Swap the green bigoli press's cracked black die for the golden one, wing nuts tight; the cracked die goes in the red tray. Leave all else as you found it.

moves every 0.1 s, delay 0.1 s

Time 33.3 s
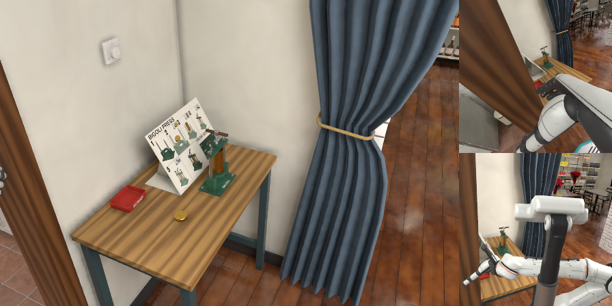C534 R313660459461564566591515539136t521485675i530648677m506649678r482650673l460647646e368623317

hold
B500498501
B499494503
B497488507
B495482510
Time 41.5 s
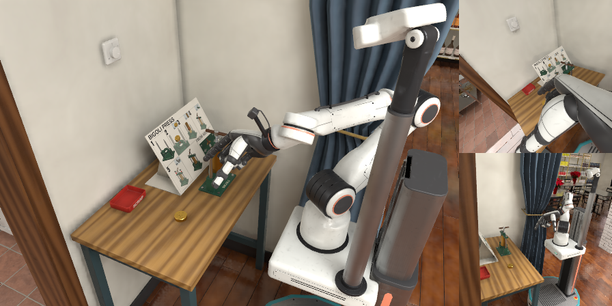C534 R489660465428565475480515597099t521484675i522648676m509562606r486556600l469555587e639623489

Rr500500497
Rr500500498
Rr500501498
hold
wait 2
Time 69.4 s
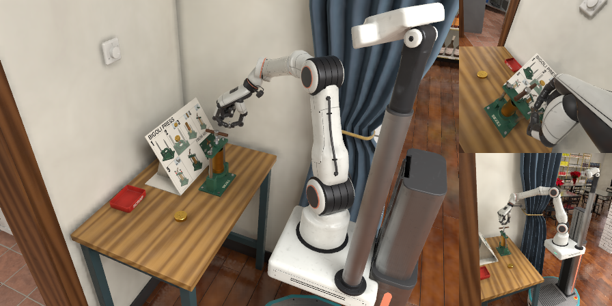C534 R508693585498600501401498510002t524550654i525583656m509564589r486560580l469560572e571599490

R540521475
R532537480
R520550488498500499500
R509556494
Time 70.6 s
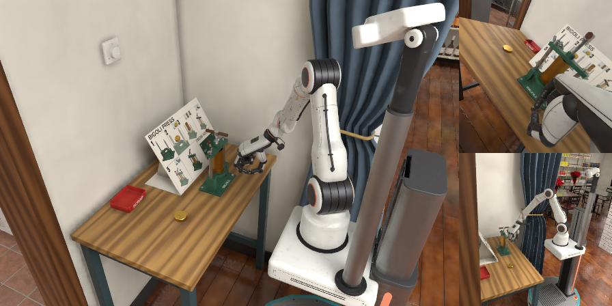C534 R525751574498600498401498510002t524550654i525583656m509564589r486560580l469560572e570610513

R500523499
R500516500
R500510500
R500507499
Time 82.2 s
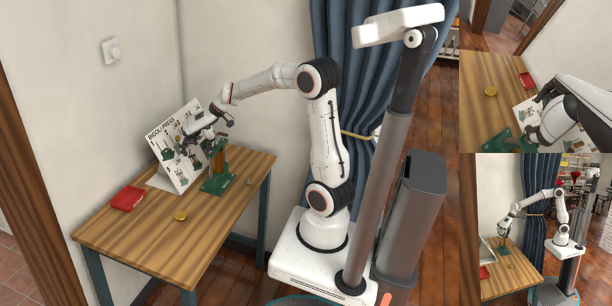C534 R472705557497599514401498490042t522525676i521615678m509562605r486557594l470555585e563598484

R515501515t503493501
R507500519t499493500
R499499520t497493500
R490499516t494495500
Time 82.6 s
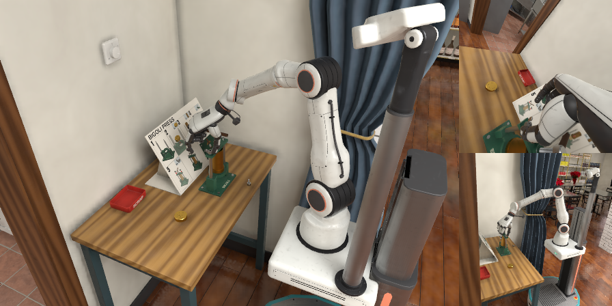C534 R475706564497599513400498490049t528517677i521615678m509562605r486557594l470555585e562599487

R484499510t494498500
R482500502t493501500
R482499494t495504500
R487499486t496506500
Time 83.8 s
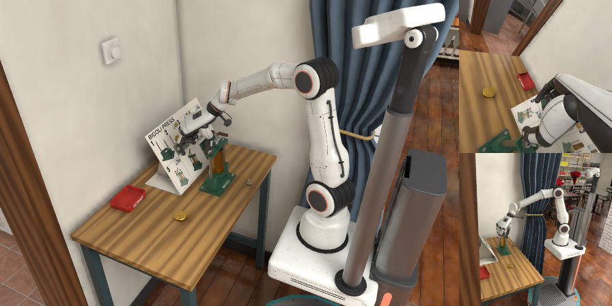C534 R467704558497599514401498490046t523520676i521614678m509562605r486557594l470555585e561599485

R499482503t500510484i502487479
R518492508t500508484i502490482
R539507514t499502491i502491491
R542513515t501505493i501497498
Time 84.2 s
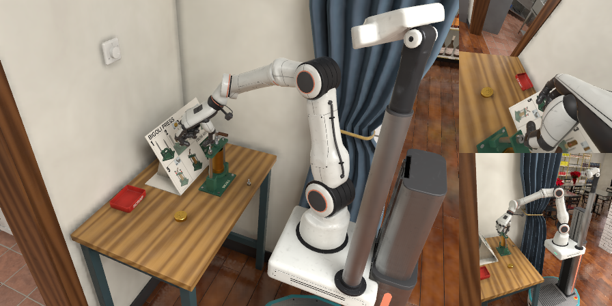C534 R474701561497599514401498490029t522530660i523599657m509562605r486557594l470555585e563598484

R533510512t501507495i500495500
R519507506t502509496i500497500
Rt500501501i501495499m500500499r500500499l500500499
Rt500496500i500499500m500500501r499500500l500501500
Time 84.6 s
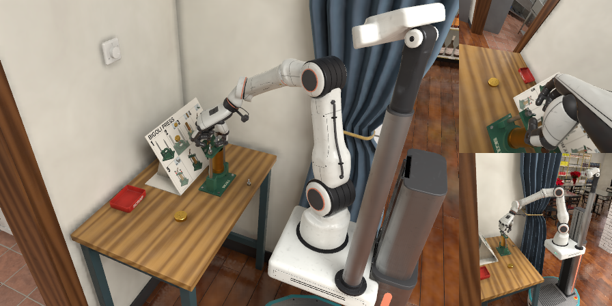C534 R483704564496599513401498490019t524538655i524594656m509562605r486557594l470555585e566598485

Rt500500499l500501500
R500500499t500505497i500497499m499500500r500500499
R501506499t500504499i500500499m499500500r501500500l500499500
R501514498500501500500t500504499i500497499r500500499
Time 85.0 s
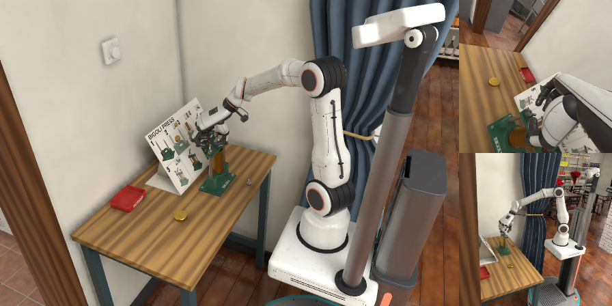C534 R483705564497599514401499490017t524539654i524592656m509561605r486557593l469556584e565598485

R501516498t501501501i500501501r500500501
R500512499501501500500i500501501l501500500
R501506499
hold
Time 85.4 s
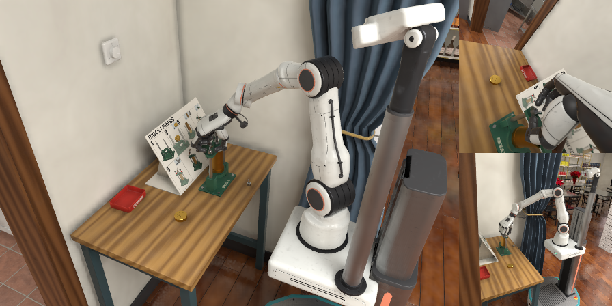C534 R483711564498599514400499492016t524540655i525593657m508561605r486557594l470555585e564599487

hold
Rt500502500i500498500
Rt500505500i500495500
hold
Ri501495500
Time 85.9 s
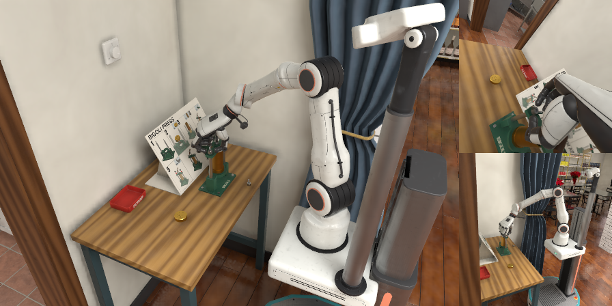C534 R483711564497599514400499492012t525543655i525591657m508561605r486557594l470555585e564599486

Rt500502500i501495500
Ri501494500
Rt500502500i500494500
Rt500503500i500499500
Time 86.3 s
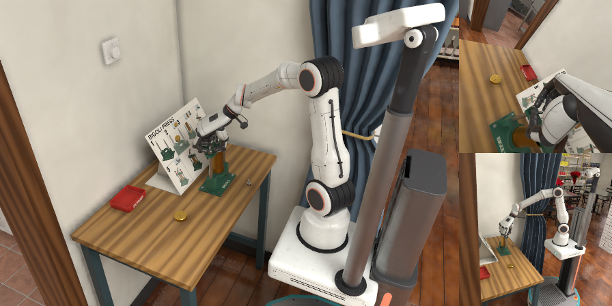C534 R483711564497599514400499492006t525546655i526585657m508561605r486557594l470555585e564599486

Rt500504500i500500499
Rt500504500
Rt500504500
Rt500499499i500499499
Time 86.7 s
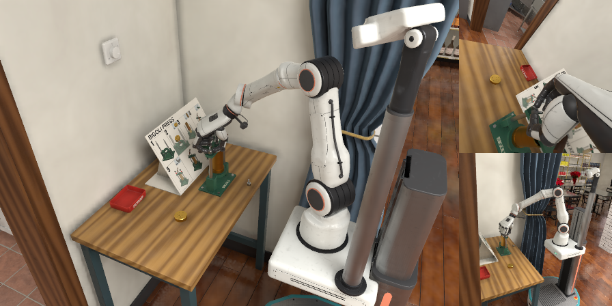C534 R483711564497599514400499492003t525550655i526586657m508561605r486557594l470555585e564599486

Rt500502498i500495498m500500499r500501498l500500499
Rt501505497i501492497m501500496r500500496l501500496
Rt501508497i501491496m501500495r500500496
R501499500500496500500t501507497m500500495r500500496l501501496
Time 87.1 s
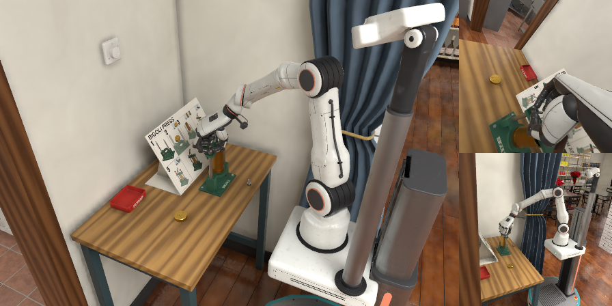C534 R483711564497599514400499492001t525550654i525584656m509561604r486557592l470555583e564599486

R501499499500492500500t501508497i502492496m500500495r500500496l501501496
R501498500500490500500m500500496r500500496
R501498500500490500500m500500496r500501496l500501497
R501497500500493500500i501492496m500500496r500501496l500501497
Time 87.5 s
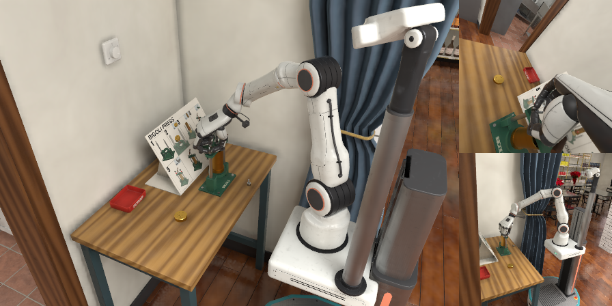C534 R483711564496599514402499480000t524551654i526584656m509562596r486557586l470556578e563600489

R501497499m500500496r499501496l500501497
R501495499t501506497i500493497m500500496r499501496l500501497
R501493499t501504498i500496498m500501497
R500491500t501503499i500497499m500502498r500502498l500501498
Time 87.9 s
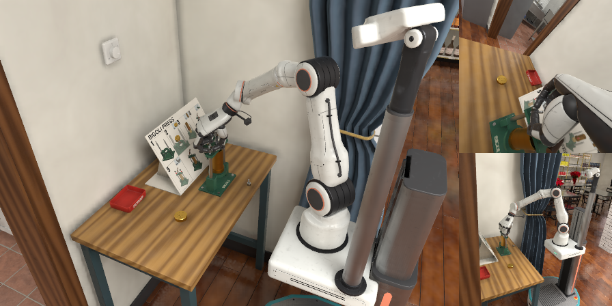C534 R483709564496599514403499476001t524551654i525583656m509562591r486558581l469558574e563600489

R500490500r500502499l500501499
R501488499r500502499
R501488499
R501491499
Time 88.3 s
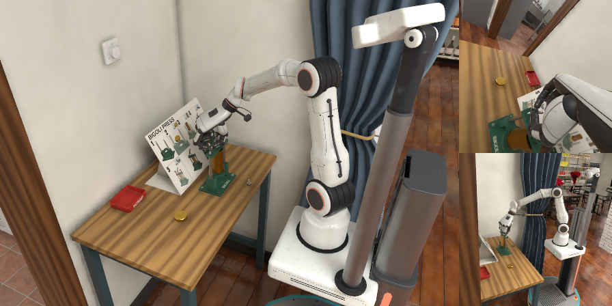C534 R483705564495599514403499476002t524550654i525584656m509563590r486560580l469559572e564599488

R501496500499500500500t501504498i501495498r499501500
R500499500r499501499
Rt501505498m500501499
hold
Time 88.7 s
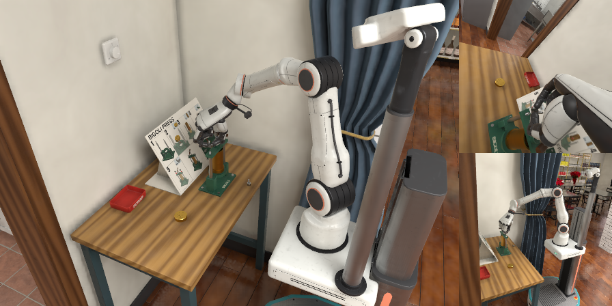C534 R483703564496599513403499476002t525550654i526583656m509564590r485561580l469559572e564599488

hold
R500489494
R499482487501499500500i501495498
R496498474501498500500t501506498i501494498
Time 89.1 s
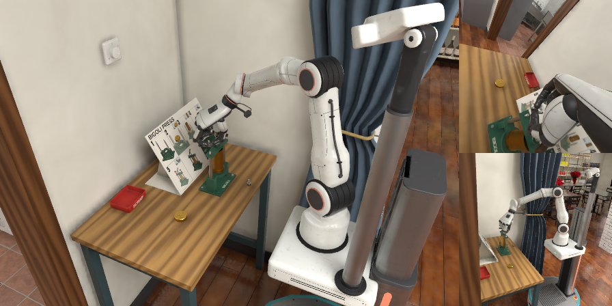C534 R482700562495599514403499475002t525550654i526583656m509564589r485561580l469559572e565598485

R494522462500498500500t501506497
R493536457500497499500t501507497i501493497
R493538456t501508496
R493538456501497500500t501509496i501492496
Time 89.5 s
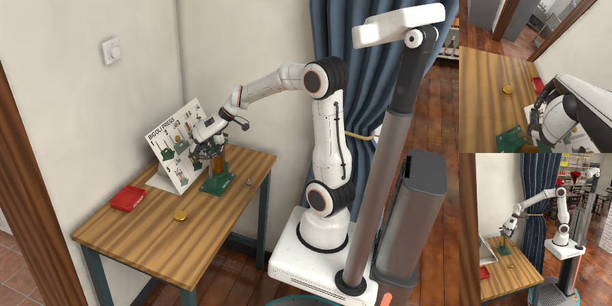C534 R479713544496599514404500472002t524550654i526583657m509564589r485561579l469559572e566597480

R494538456501496500500
R494538456500497501500
R493539457500497501500
R494540459500497500500
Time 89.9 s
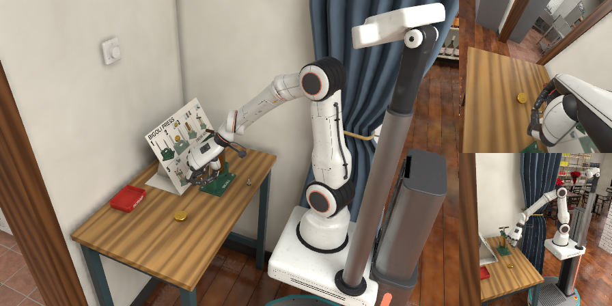C534 R475730526496599515405501467002t524551654i525583657m509564589r485561579l469559572e562597479

R495540463500497500500
R496542471500498501500
R498541481
R500538489
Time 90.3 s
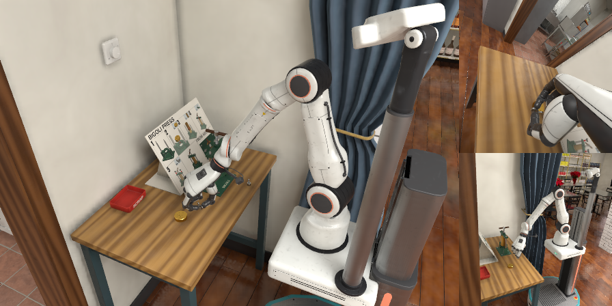C534 R473746514496599515406502465002t524551654i525583657m509564589r485561579l469559572e555599482

R500531496
R501524499
R501516501
R501511501
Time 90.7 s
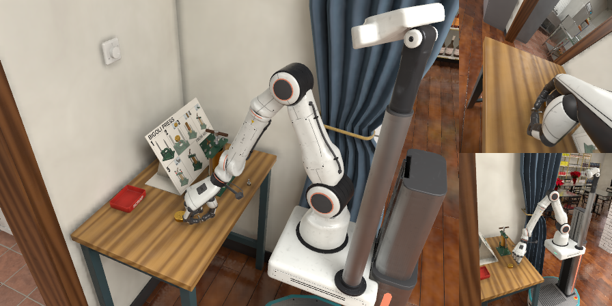C534 R473759512496599515406501465002t524551654i525583656m509564589r485561579l469559572e544605489

R500507500t502506497i501495498
Rt502504498i501497499
hold
Rt501504498m500499501r500500501
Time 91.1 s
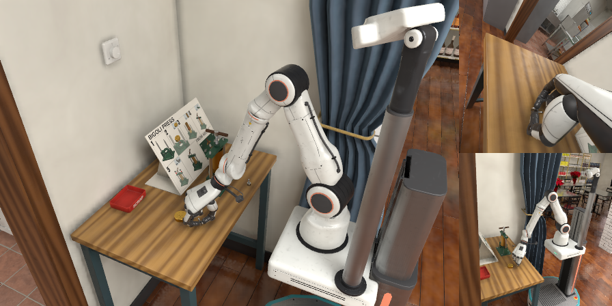C534 R473761512495599515406501465002t525550654i526583657m509564589r485561579l469559572e543606491

hold
R501500500
R501501500
R501502500t500505498i500496498r500501499
Rm500500499
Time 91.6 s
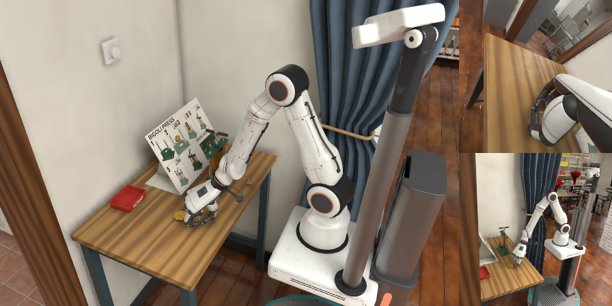C534 R473762512495599515406501465002t525550654i526583657m509563590r486561580l469559572e543607491

Rt501506498i501495498
Rt501507497
Rt501508497i501494497
Rt501506498i501495498
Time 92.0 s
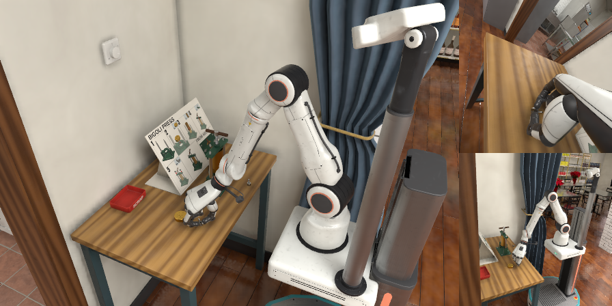C534 R473762512495599515406501465002t525550654i526583656m509563589r486561580l469559572e543607491

R501500500t500502499i500498499
R501499499t500499500i500501500
Rt500498500
R500498500t501498500i500502500
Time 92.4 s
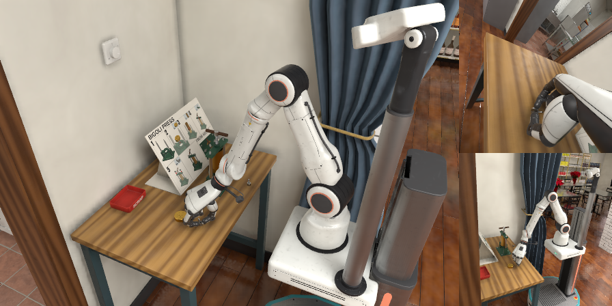C534 R473762512495599515406501465003t524549654i526584656m509563589r486561580l469559572e543607491

R500497500t501498500i500503500
R501493500t500495500i499506500m500499503r500499502l500499502
R501481500t500492500i499508500m500499508r500500505l500500504
R500467501t499493500i499506500m500499508r500497508l501498504
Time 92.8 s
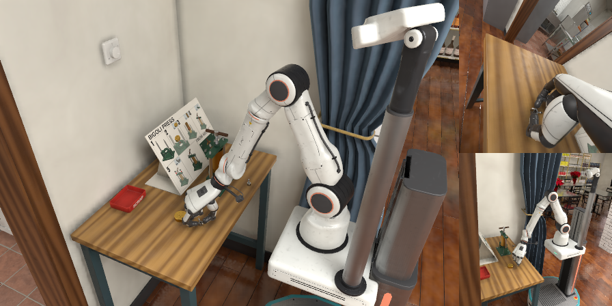C534 R473760512495599515406501465009t525545654i525589656m509563591r486560581l468559574e545605489

R501453503500499500500m500500509r500499504l501497508
R502445508501498500500t500499500i499500500m500500508r500496506l501498506
R505444517501496501500t499496500i499504500m500500507r500497505l500501504
R507446526501495501500l501500503
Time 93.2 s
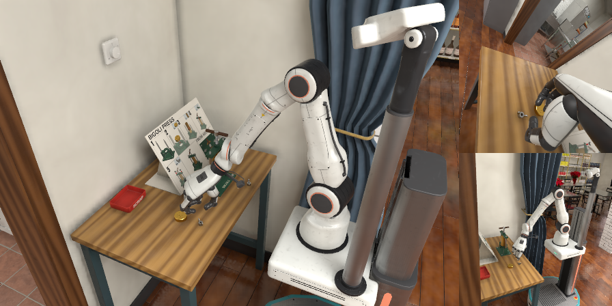C534 R473739514493598516407500463017t524540654i524593656m509562603r486557589l469556582e561597478

R509451535502493501500r500500503
R510456541502492501500r500501502
R512461546502491501500l500499501
R512463548503490501500
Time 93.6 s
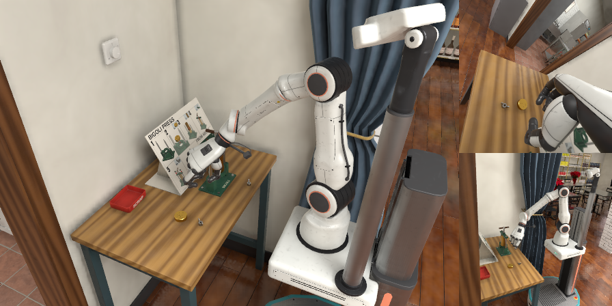C534 R477718530488597519412498452022t523536654i524597657m509562605r486556593l470556584e567596477

R512464548503490501500
R512463548503490501500
R513464548503491501500
R513463549504491502500
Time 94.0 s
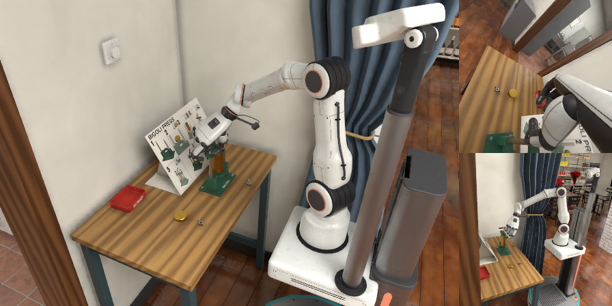C534 R482702550482596521421498439023t523536654i524597657m509562605r486557594l469555585e566597483

R512464547504491502500
R511467544503491501500
R510475540503492501500
R509486534503493501500
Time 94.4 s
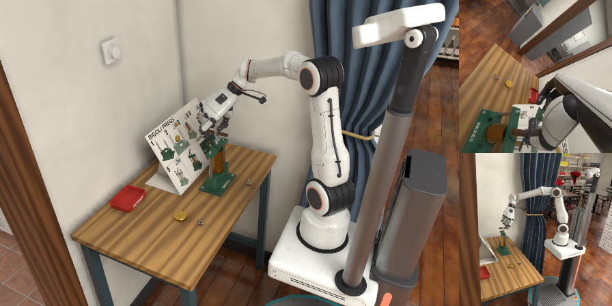C534 R487687570475594523430499429023t523536654i524597657m509562605r486557594l469555585e564601494

R506502522502496501500
R503514510
R501512503
R501504500
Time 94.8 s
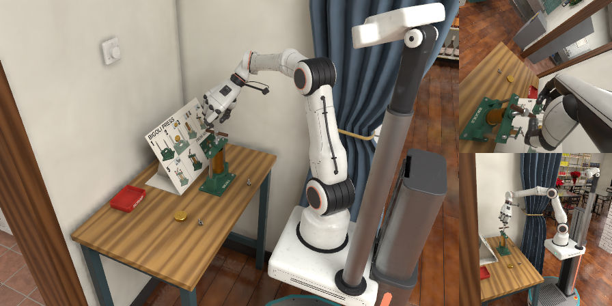C534 R489688578473593523434500425023t523536654i524597657m509562605r486557594l469555585e563604500

hold
hold
R500511499500499500500
R499521499
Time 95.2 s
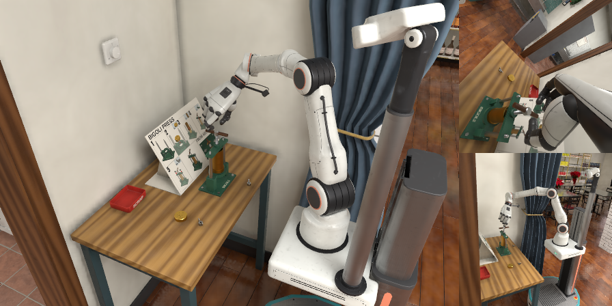C534 R489689578473593524434500425023t523536654i524597657m509562605r486557594l469555585e563604500

R499522499
R500516499
R501508499
hold
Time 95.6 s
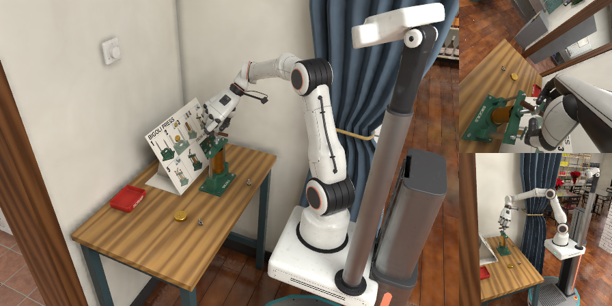C534 R488697578473593523434500425023t523536654i524597657m509562605r486557594l469555585e562605502

hold
Rt501503500i501497500
R500499499t501505500i501495500
Rt501505500i501495500
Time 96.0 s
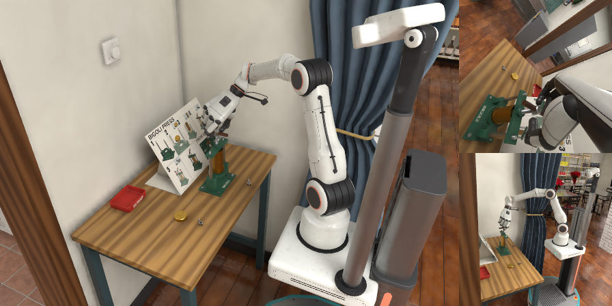C534 R488698578473593524434500425020t524538654i524596657m509562605r486557594l469555585e562605502

Ri500495500
R501499499i500495500
Rt500501500i500495500
Rt500502500i501495500
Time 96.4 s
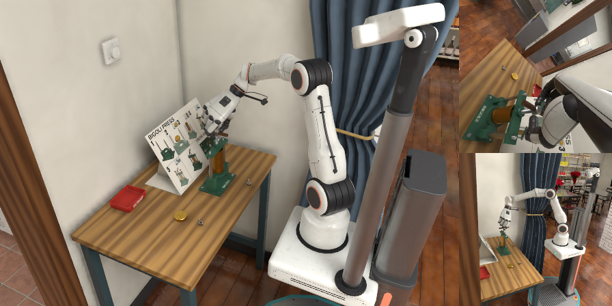C534 R488698578473593524434500425012t524542654i525589657m509562605r486557594l469555585e562605502

Rt500503500i501495500
Rt500504500i500500499
Rt500504500
Rt500504500
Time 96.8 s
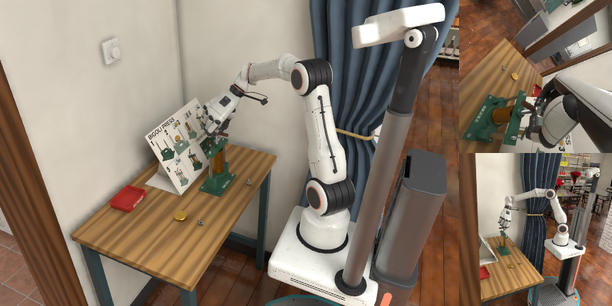C534 R488698578473593524434500425008t524546655i525588656m509562605r486557594l469555585e562605502

Rt500504500
Rt501505498i501493498m500500498r500501499l501501499
Rt501512494i502486494m500499495r500500496l501501496
Rt502517491i503481491r500500496
R501497499i503483491m500500495r500500496l501501496
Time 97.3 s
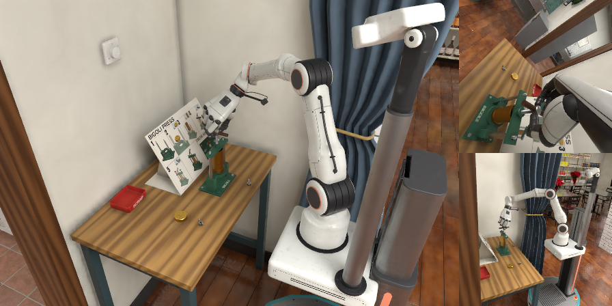C534 R488698578473593523434500425004t525548654i525585656m509562602r486557591l470556582e562605502

R501495499t502518491i503482491m500500495r500500496l501501497
R500493499r500500496l501501497
R500490499m500500496r500501496l500501497
R501488499m500500496r500501496l500501497
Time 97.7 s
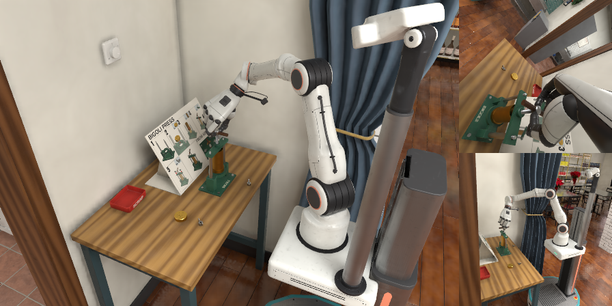C534 R488697578473593523434500425003t525549654i525585656m509561596r486557586l470557578e562605502

R502485498
R501484498m500501496r499501496l500501497
R501484499
R501485499500500499500
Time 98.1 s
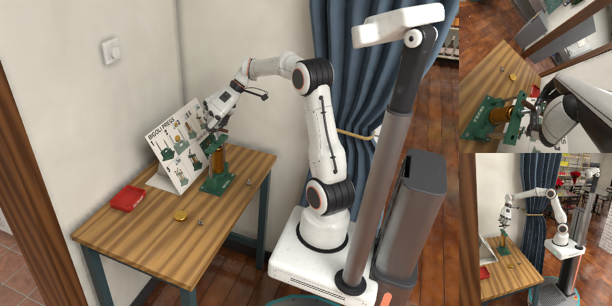C534 R488692578473593524434500425003t525549654i525585656m509562591r486558582l469559574e563604500

R501485499m500502499r500502499l500500499
R501489499
hold
Rr499502499
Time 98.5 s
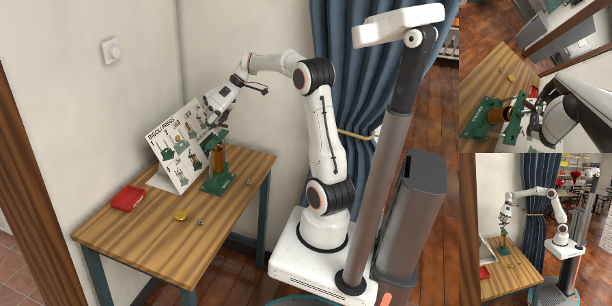C534 R488687578473593524434500425004t525549654i525585656m509564589r486560580l469559573e563604500

hold
hold
hold
R500498498
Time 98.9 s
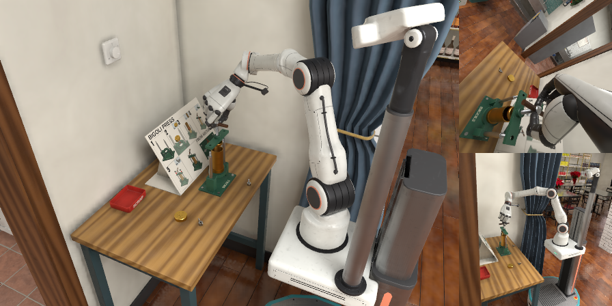C534 R488687579473593524434500425005t525549654i525585656m509564589r485561580l469559573e563604500

hold
hold
R501497498
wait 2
R503483500500501500500
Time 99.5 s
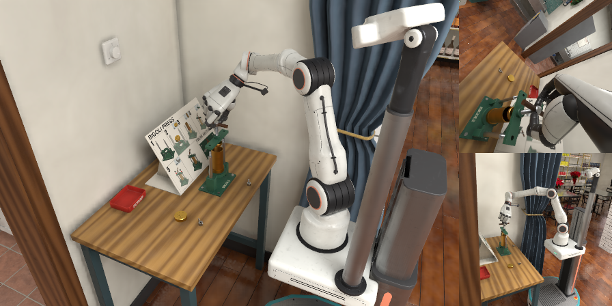C534 R488687578473593524434500425005t525549654i525585656m509564589r485561580l469559573e563604500

R506470502500503500500
R517468511500510500500
R529478520500518500500
R537495527500523501500
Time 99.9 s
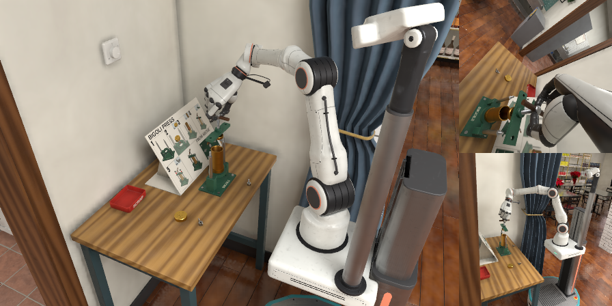C534 R491679581475593526429500430005t525549654i525585656m509564589r485561580l469559573e565602497

R540511529500526501500
R540523529500526500500
R538527528500525500500
R535533526501524500500
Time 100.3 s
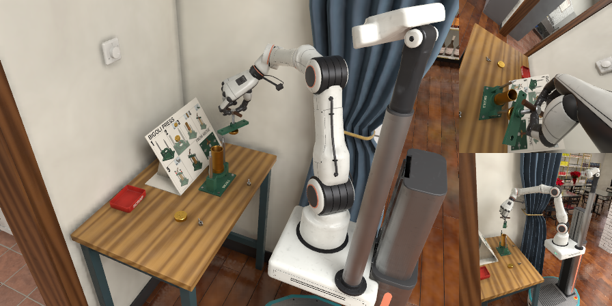C534 R510684595486594532406498465004t525549654i525585656m509564589r485561580l469559573e572600494

R532538523501521500500
R527545518501517500500
R521548514502514499500
R515553509502510499500
